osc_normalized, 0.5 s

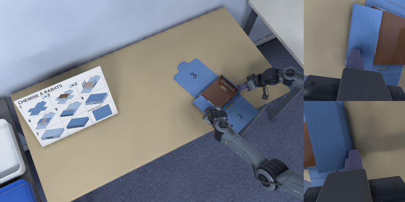R 557 -220 33, 50 22 -84, -16 -93 -34, 0. L 600 11 34, 32 -36 -88, -15 -93 33, 0. Base. Camera 430 686 1520, 27 -33 -90, -77 -64 0

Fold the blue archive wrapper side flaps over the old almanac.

[-0.243, 0.028, 0.000, 0.000, -0.001, -0.048, 1.00, -0.201, 0.021, 0.005, 0.004, 0.003, -0.044, 1.00, 0.000, 0.000, 0.000]
